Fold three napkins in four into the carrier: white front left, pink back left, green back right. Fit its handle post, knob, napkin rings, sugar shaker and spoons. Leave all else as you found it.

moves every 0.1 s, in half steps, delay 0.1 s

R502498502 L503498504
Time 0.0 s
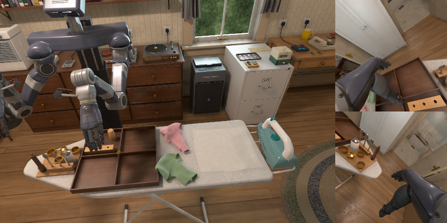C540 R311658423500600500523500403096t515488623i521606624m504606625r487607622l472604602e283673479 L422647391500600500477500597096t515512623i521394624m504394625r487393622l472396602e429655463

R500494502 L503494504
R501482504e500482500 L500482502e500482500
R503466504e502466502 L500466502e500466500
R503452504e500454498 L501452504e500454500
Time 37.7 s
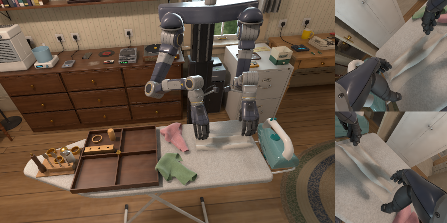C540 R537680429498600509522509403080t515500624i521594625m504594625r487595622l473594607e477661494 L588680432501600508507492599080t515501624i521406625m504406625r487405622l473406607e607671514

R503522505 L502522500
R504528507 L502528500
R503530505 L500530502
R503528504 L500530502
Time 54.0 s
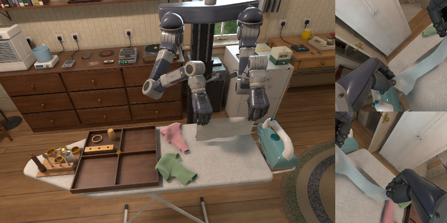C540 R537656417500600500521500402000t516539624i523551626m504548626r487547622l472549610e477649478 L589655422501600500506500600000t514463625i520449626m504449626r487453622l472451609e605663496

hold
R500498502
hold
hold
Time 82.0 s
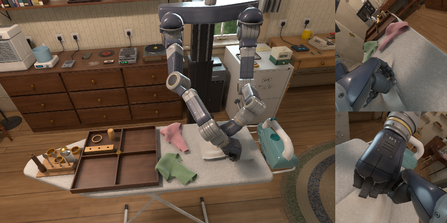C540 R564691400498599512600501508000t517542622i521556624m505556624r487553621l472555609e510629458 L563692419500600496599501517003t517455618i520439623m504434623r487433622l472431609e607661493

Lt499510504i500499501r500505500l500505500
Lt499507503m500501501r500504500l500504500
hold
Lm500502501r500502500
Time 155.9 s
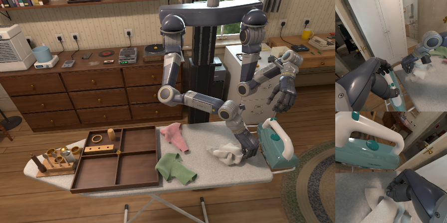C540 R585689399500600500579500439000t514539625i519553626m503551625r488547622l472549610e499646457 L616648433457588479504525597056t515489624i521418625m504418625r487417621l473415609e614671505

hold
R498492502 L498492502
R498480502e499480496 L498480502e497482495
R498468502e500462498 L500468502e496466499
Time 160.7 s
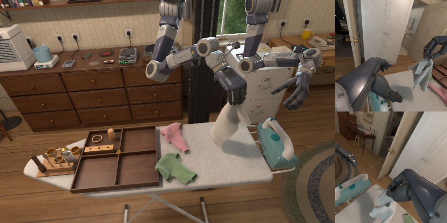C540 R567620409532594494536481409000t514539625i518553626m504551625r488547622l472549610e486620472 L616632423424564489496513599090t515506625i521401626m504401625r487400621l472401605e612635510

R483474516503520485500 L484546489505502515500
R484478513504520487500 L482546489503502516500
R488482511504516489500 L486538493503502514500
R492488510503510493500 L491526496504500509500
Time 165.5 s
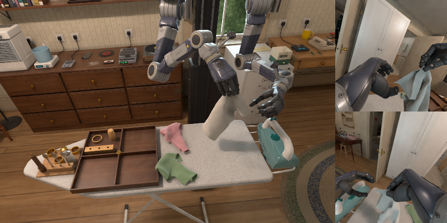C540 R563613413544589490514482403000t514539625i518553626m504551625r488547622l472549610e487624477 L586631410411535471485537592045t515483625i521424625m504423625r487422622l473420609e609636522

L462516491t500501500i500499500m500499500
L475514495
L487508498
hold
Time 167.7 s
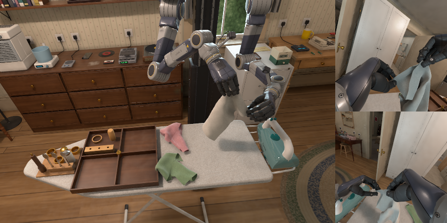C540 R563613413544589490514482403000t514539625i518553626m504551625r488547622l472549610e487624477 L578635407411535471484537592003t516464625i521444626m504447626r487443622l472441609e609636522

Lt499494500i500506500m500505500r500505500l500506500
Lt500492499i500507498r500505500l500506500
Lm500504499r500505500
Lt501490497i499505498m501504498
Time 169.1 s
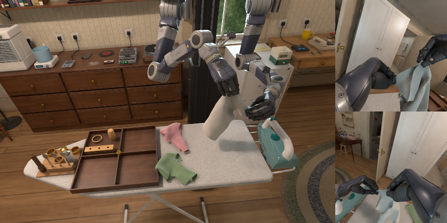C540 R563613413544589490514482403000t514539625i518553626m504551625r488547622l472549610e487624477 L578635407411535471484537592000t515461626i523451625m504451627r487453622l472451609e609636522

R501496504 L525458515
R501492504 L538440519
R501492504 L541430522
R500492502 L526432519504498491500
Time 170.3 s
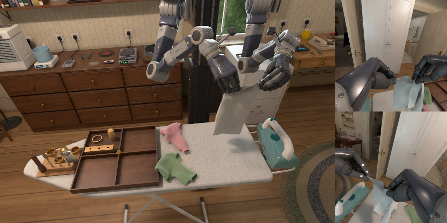C540 R563609413544589490514482403000t514539625i518553626m504551625r488547622l472549610e486621474 L587606413432568473486524596000t515460626i523450625m504451627r487453622l472451609e609634506

R500492502 L496480503515492471500
R498492502 L496486503512494477500
L498492502509496484500
L498496502504498491500
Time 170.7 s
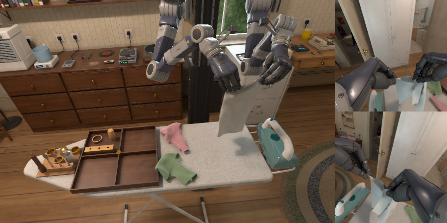C540 R563607413544589490514482403000t514539625i518553626m504551625r488547622l472549610e486620473 L587602414449583478484516597000t515460626i523450626m504451627r487453622l472451609e607630493

hold
hold
hold
hold
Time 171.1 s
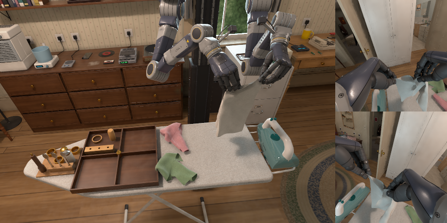C540 R563607413544589490514482403000t514539625i518553626m504551625r488547622l472549610e486620472 L586601414452585479484515597000t515460626i523450626m504451627r487453622l472451609e607629490

hold
R502500502
hold
hold
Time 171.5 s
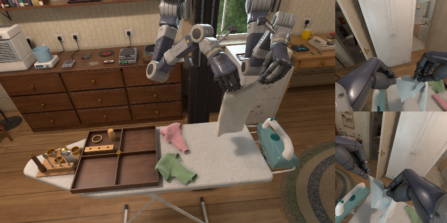C540 R563607413544589490514482403000t514539625i518553626m504551625r488547622l472549610e486620472 L586602414452585479484515598000t515460626i523450626m504451627r487453622l472451609e607629491

hold
hold
hold
hold
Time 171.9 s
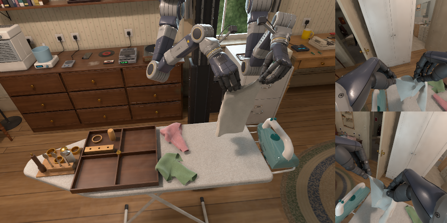C540 R563607413544589490514482403000t514539625i518553626m504551625r488547622l472549610e486620472 L586602414452585479484515598000t515460626i523450626m504451627r487453622l472451609e607629491

hold
hold
hold
hold
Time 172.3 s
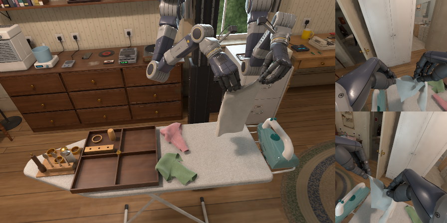C540 R563607413544589490514482403000t514539625i518553626m504551625r488547622l472549610e486620472 L586602414452585479484515598000t515460626i523450626m504451627r487453622l472451609e607629491

hold
hold
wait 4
R488490502t503522492i501486495m500495498r500502500l500501500 L501498504
R476482503t501507496i502500499m499507500r499508501l498508502
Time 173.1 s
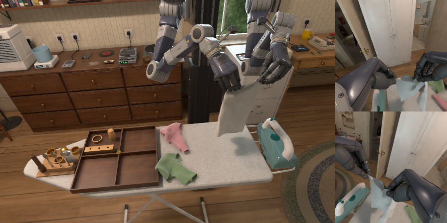C540 R563607413544589490514482403000t514539625i518553626m504551625r488547622l472549610e486620472 L586602414452585479484515598000t515460626i523450626m504451627r487453622l472451609e607629491

R464478501t501483500i503520501m500519501r499524502l497526502 L499496504
R453476499t500471500i502530500m500530500r499532500l500534500 L499494504
R449482500502500498500t500468500i501524499m500523499r500526500 L498494502
R447492500503500493500t500481499i500516498m500515499r501513498 L496496503
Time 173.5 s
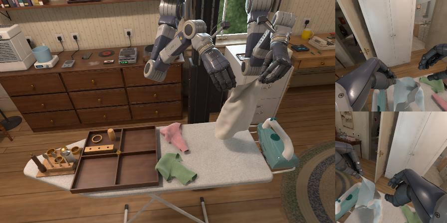C540 R554602412545589490514482403038t515522625i521575627m504574626r487573623l470577611e483619473 L586601414452585479484515598000t515460626i523450626m504451627r487453622l472451609e607629490

R443506501504500489500m500507499r501508499l501506498 L497496505
R439514502505500485500t500498500m500504500e484526554 L499494504
R437522502505500483500i500501500e489528559 L498494502
R437528502505502485500 L496496503
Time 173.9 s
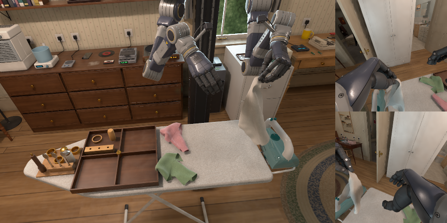C540 R542604412553584493512484402060t515509624i521584625m504584625r488584622l472586609e479623481 L586600414452585479484515597000t515460626i523450626m504451627r487453622l472451609e607628490

R440532504505500485500 L496496503
R444534505505500485500 L499496504
R450538504505500485500 L501496504
R456538503505500485500 L501496504
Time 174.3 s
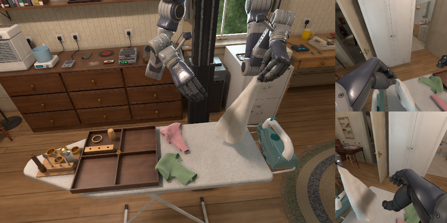C540 R529611412563578496510486401060t515509624i521584625m504584625r488584622l472587609e481629494 L585599415452585479484515598000t515460626i523450626m504451627r487453622l472451609e607628489

R468540502505500485500 L498496502
R482540502505500485500 L498496502
R493542504505498485500 L499496504
R498544502505498485500 L501494504
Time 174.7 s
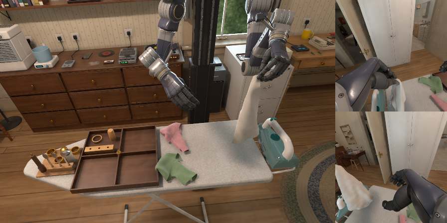C540 R523620412572569499509489401060t515509624i521584625m504584625r488584622l472587609e485633502 L585599415452585479484515598000t515460626i523450626m504451627r487453622l472451609e606628488

R502546502503498485500 L499494504
R505550503503498483500
R509556502503496483500 L499496504
R513558502503496485500
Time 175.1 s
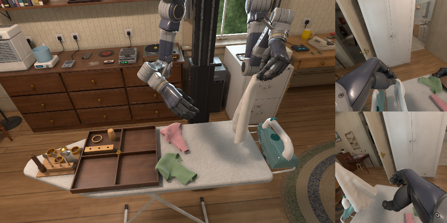C540 R524631413580560502510491401060t515509624i521584625m504584625r488585622l472587609e491635507 L584598415452585479484515598000t515460626i523450626m504451627r487453622l472451609e606628488

R517560505503498485500 L498496502
R524560506503498485500 L498494502
R524550506504498487500
R519534504502498491500 L501496504
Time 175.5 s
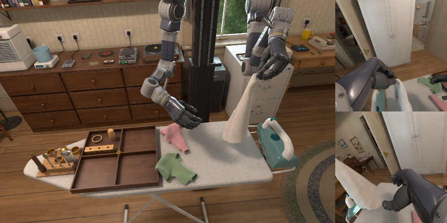C540 R528644413587550506511492401060t515509624i521584625m504584625r488585622l472587609e496636510 L584597415452585479484515598000t515460626i523450626m504451627r487453622l472451609e606627487

R513518504
hold
hold
hold
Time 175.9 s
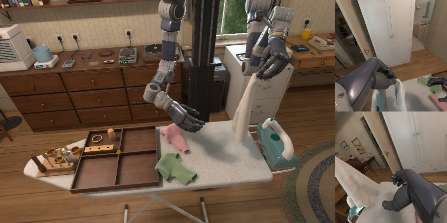C540 R530647413588547507512493401060t515509624i521584625m504584625r488585622l472587609e497636511 L584597415452585479484515598000t515460626i523450626m504451627r487453622l472451609e606627486

hold
hold
R500496502 L501500504
hold
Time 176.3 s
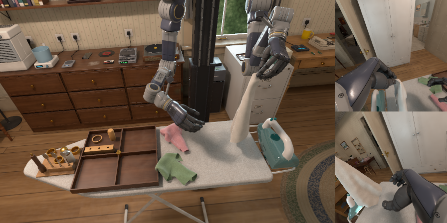C540 R530647413588547507512493401060t515509624i521584625m504584625r488585622l472587609e497636511 L584597415452585479484515598000t515460626i523450626m504451627r487453622l472451609e606627486

R500498502
hold
hold
L502500502
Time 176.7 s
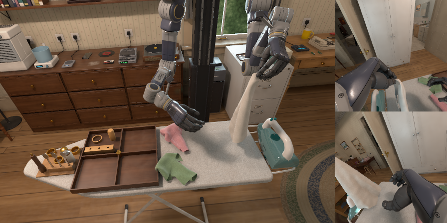C540 R530647413588548507512493401060t515509624i521584625m504584625r488585622l472587609e497636511 L584597415452585479484515598000t515460626i523450626m504451627r487453622l472451609e606627487

hold
hold
hold
hold
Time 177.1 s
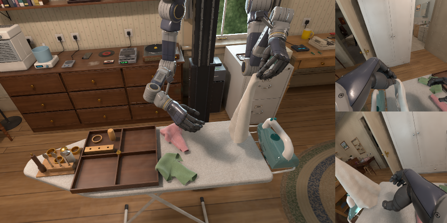C540 R530647413588548507512493401060t515509624i521584625m504584625r488585622l472587609e497636511 L584597415452585479484515598000t515460626i523450626m504451627r487453622l472451609e606627487

hold
hold
hold
hold
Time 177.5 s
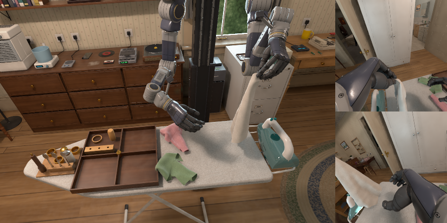C540 R530647413588548507512493401060t515509624i521584625m504584625r488585622l472587609e497636511 L584597415452585479484515598000t515460626i523450626m504451627r487453622l472451609e606627487

hold
hold
hold
hold
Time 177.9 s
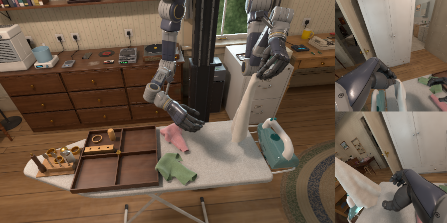C540 R530647413588548507512493401060t515509624i521584625m504584625r488585622l472587609e497636511 L584597415452585479484515598000t515460626i523450626m504451627r487453622l472451609e606627487

hold
hold
hold
hold
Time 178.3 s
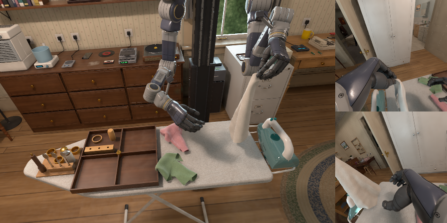C540 R530647413588548507512493401060t515509624i521584625m504584625r488585622l472587609e497636511 L584597415452585479484515598000t515460626i523450626m504451627r487453622l472451609e606627487

hold
hold
hold
hold
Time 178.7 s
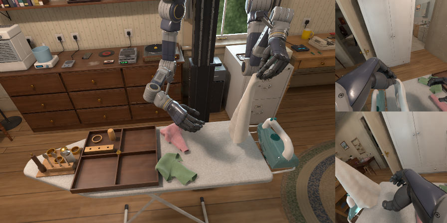C540 R530647413588548507512493401060t515509624i521584625m504584625r488585622l472587609e497636511 L584597415452585479484515598000t515460626i523450626m504451627r487453622l472451609e606627487

hold
hold
hold
hold
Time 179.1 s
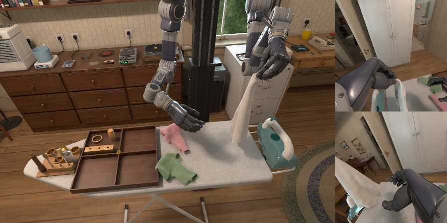C540 R530647413588548507512493401060t515509624i521584625m504584625r488585622l472587609e497636511 L584597415452585479484515598000t515460626i523450626m504451627r487453622l472451609e606627487

hold
hold
hold
hold
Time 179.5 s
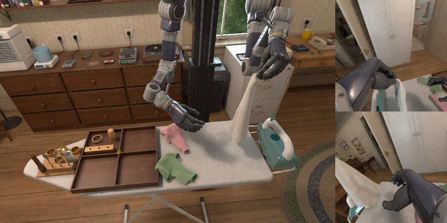C540 R530647413588548507512493401060t515509624i521584625m504584625r488585622l472587609e497636511 L584597415452585479484515598000t515460626i523450626m504451627r487453622l472451609e606627487

hold
hold
hold
L499498504501500494500
L498498502500500488500
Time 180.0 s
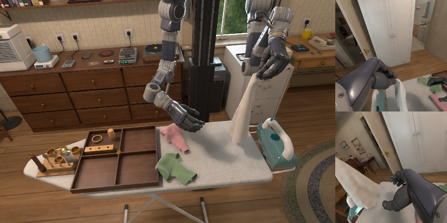C540 R530647413588548507512493401060t515509624i521584625m504584625r488585622l472587609e497636511 L584597415453585479484515598000t515460626i523450626m504451627r487453622l472451609e606627487

L496498503498500482500
L495498503499500476500
L495496503501500473500
L495498503501500473500
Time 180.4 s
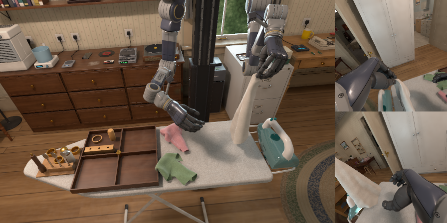C540 R530647413588548507512493401060t515509624i521584625m504584625r488585622l472587609e497636511 L583597415466592479486518598000t515460626i523450626m504451627r487453622l472451609e606626484

L494498501499500474500
L495498503499500474500
L495498503499500474500
L495500503499500474500
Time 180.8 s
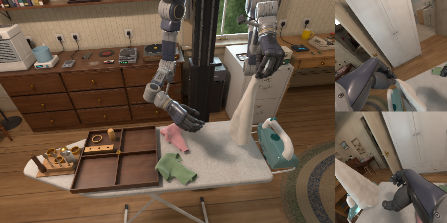C540 R530647413588548507512493401060t515509624i521584625m504584625r488585622l472587609e497636511 L583597415486597479490520598000t515460626i523450626m504451627r487453622l472451609e605623480

L496498503499500474500
L496498503499500476500
L494500501499500476500
L494500501499500474500
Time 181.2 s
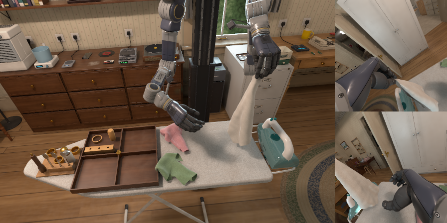C540 R530647413588548507512493401060t515509624i521584625m504584625r488585622l472587609e497636511 L582597415505598478494522597000t515460626i523450626m504451627r487453622l472451609e604621478

L495500503501500473500
L495500503501500473500
L495500503499500474500
L496500503499500476500
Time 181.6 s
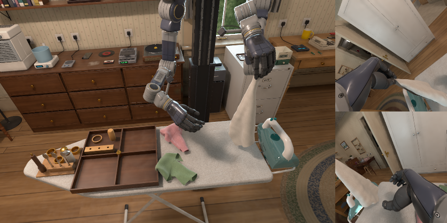C540 R530647413588548507512493401060t515509624i521584625m504584625r488585622l472587609e497636511 L581597415525595479499522597000t515460625i523450625m504451627r487453622l472451609e603619475

L496502503499502476500
L496502503499502474500
L495502503499500474500
L495500503499500476500
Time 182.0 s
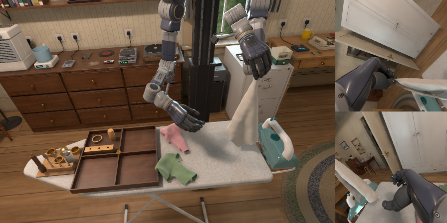C540 R530647413588548507512493401060t515509624i521584625m504584625r488585622l472587609e497636511 L581598415543588478504522597000t515460625i523450625m504451627r487453622l472451609e603618474

L496500503500500480500e492498500
L498500502499500486500
hold
L502498502500500498500
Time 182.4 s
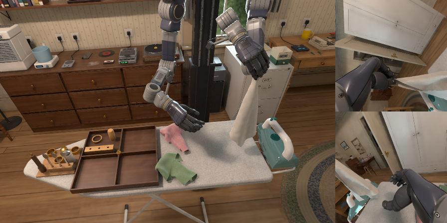C540 R530647413588547507512493401060t515509624i521584625m504584625r488585622l472587609e497636511 L580598415554581478507522597000t514459625i523450625m504451627r487453622l472451609e601618474

hold
hold
hold
hold
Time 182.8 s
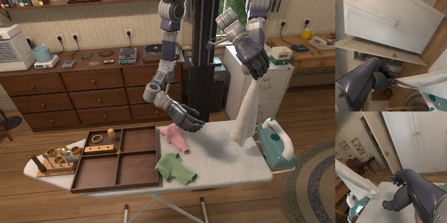C540 R530647413588548507512493401060t515509624i521584625m504584625r488585622l472587609e497636511 L580598415555581478507522597000t514459625i523450625m504451627r487453622l472451609e601618474

hold
hold
hold
hold
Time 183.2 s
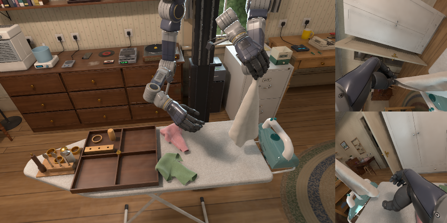C540 R530647413588547507512493401060t515509624i521584625m504584625r488585622l472587609e497636511 L580598415554581478507522597000t514459625i523450625m504451627r487453622l472451609e601618474

hold
hold
hold
hold
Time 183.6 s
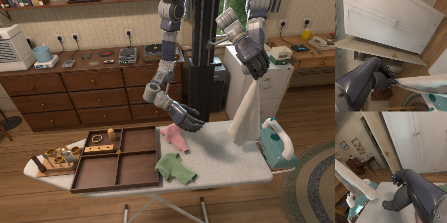C540 R530647413588548507512493401060t515509624i521584625m504584625r488585622l472587609e497636511 L580598415554581478507522597000t514459625i523450625m504451627r487453622l472451609e601618474

hold
hold
hold
hold
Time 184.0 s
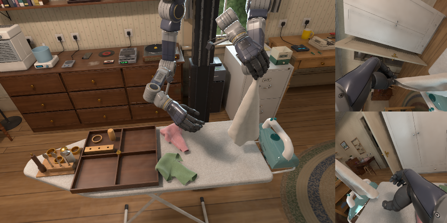C540 R530647413588548507512493401060t515509624i521584625m504584625r488585622l472587609e497636511 L580598415554581478507522597000t514459625i523450625m504451627r487453622l472451609e601618474

hold
hold
hold
hold
